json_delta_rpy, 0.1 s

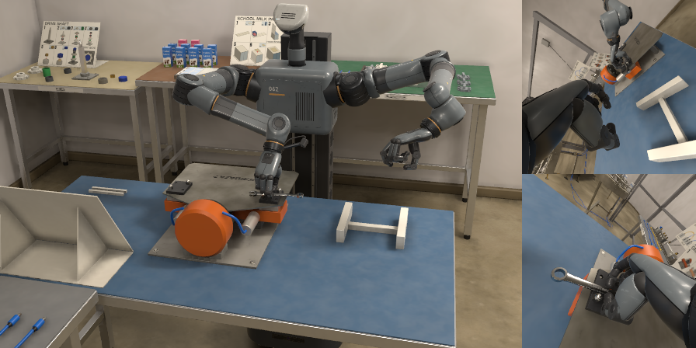R 547 32 118, 0 -1 -100, 99 -15 0, 2, tips 17 32 107, 25 56 109, 6 44 69, -13 40 60. L 518 414 233, 35 -14 -92, -25 94 -24, 16, tips 17 -23 108, 26 -69 109, 6 -44 75, -13 -40 67. Base. Camera 2228 515 990, -87 -27 -41, -28 96 -3

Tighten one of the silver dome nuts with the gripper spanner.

{"right": {"position": {"x": 0.0, "y": 0.0, "z": 2.1}, "grip": 0.00}}
